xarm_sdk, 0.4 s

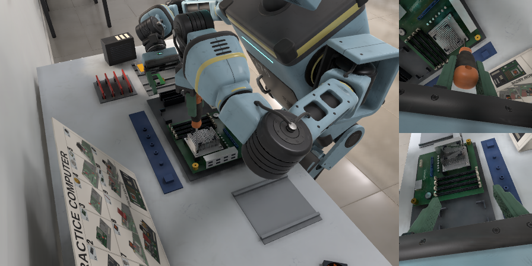R 397 -137 130, 0 82 -57, 100 1 0, 90. L 405 103 215, 0 0 -100, 76 66 0, 31. Base. Camera 659 735 732, -29 -69 -66, -92 40 -2
right.set_servo_cartesian([396.9, -137.0, 130.0, 179.8, -55.1, 90.5])
right.set_gripper_position(696)
left.set_servo_cartesian([405.3, 102.6, 214.8, 180.0, 0.3, 131.0])
left.set_gripper_position(243)
base.move(0.0, 0.0, 0.0)

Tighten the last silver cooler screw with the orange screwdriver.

right.set_servo_cartesian([397.2, -136.9, 130.0, 179.8, -55.1, 90.5])
left.set_servo_cartesian([405.4, 102.4, 215.7, 179.8, 0.2, 168.6])
left.set_gripper_position(0)
base.move(-0.2, 0.0, 0.0)
